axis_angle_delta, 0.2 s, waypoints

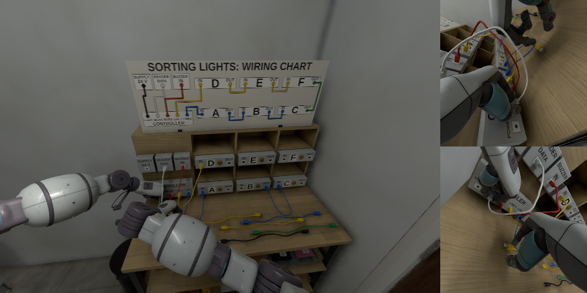R 617 200 54, 7 -22 -97, 96 -24 12, 15, tips 21 33 153, 23 83 155, 9 54 93. L 777 316 56, 49 3 -87, -15 99 -6, 1, tips 25 -43 153, 24 -73 155, 9 -56 78. Base. Head 0 29. Camera 153 -1 696, 88 0 -48, 0 -100 0

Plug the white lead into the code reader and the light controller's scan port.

right position: 0.2 0.1 -0.1; rotation: -0.21 0.98 0.03 0.1; gripper: 1.5; thumb: 0.0 0.0 0.0; index: 0.0 0.0 0.0; middle: 0.0 0.0 0.0
left position: 0.9 0.4 -0.3; rotation: 0.14 -0.66 0.74 0.6; gripper: 0.0; thumb: 0.0 -2.8 -1.1; index: 0.6 3.0 -1.3; middle: 0.0 0.0 0.0
base: 0.0 0.0 0.0
